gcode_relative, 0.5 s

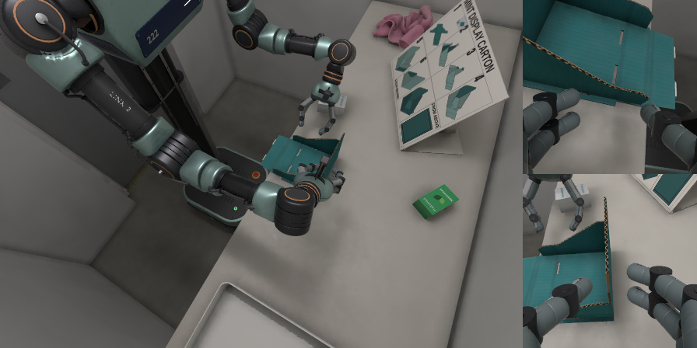R 572 -80 172, 1 76 -65, 100 -2 -1, 30, tips 0 -24 145, 12 23 147, -12 23 146. L 459 114 67, -5 -67 -74, -98 -11 17, 53, tips 0 36 145, 12 -34 146, -12 -34 146. Base. Camera 633 -402 796, -29 35 -89, 87 48 -10

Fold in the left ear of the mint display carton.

T1 G91 G1 X-0.8 Y-0.2 Z0.9 A0.0 B-0.4 C0.0 S30.9
T2 G91 G1 X-0.8 Y-0.5 Z0.2 A0.0 B0.0 C0.0 S54.1
